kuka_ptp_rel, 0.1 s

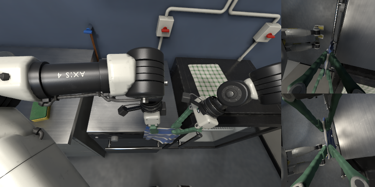R joints 147 14 -90 117 -56 21 -61, 410 71 1002, -14 43 -89, 98 -5 -18, 3. L joints 158 37 -100 127 -68 36 95, 414 159 1001, -18 -20 -96, 98 -6 -17, 3. Torso joints 314. Camera 258 252 1498, 54 -7 -84, -2 -100 7

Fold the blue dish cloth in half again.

R: PTP_REL {A1 -0.47, A2 -0.03, A3 -0.29, A4 0.28, A5 0.12, A6 -0.69, A7 -0.09}
R: GRIP(0.0)
L: PTP_REL {A1 -0.72, A2 -0.03, A3 -0.24, A4 0.19, A5 0.17, A6 -0.93, A7 -0.03}
L: GRIP(0.0)
